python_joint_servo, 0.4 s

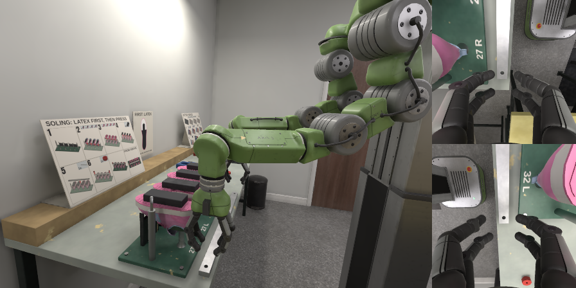R joints -14 -29 83 33 33 -105 47, 449 -104 889, 0 0 -100, 100 1 0, 50, tips 19 -38 146, 18 28 147, -18 28 147, -18 -28 147. L joints 23 -22 70 41 35 -109 12, 444 349 880, 0 0 -100, -100 0 0, 32, tips 18 24 146, 18 -24 147, -18 -24 146, -18 24 146. Torso joints 824. Base. Camera 333 781 1219, 23 -95 -18, -97 -25 5
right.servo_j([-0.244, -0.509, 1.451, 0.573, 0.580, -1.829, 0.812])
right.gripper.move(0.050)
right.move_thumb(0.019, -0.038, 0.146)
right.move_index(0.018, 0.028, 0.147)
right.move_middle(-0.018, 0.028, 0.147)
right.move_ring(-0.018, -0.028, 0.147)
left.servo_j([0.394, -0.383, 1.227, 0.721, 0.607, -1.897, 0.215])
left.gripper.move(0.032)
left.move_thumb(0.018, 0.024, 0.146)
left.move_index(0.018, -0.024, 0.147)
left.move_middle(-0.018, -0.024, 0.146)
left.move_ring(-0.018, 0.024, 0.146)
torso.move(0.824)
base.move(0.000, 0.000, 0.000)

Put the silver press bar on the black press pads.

right.servo_j([-0.243, -0.503, 1.441, 0.571, 0.576, -1.819, 0.807])
right.gripper.move(0.033)
right.move_thumb(0.019, -0.027, 0.146)
right.move_index(0.018, 0.017, 0.145)
right.move_middle(-0.018, 0.017, 0.145)
right.move_ring(-0.018, -0.018, 0.145)
left.servo_j([0.392, -0.373, 1.207, 0.716, 0.597, -1.877, 0.206])
left.gripper.move(0.033)
left.move_thumb(0.018, 0.025, 0.146)
left.move_index(0.018, -0.025, 0.146)
left.move_middle(-0.018, -0.025, 0.146)
left.move_ring(-0.018, 0.025, 0.146)
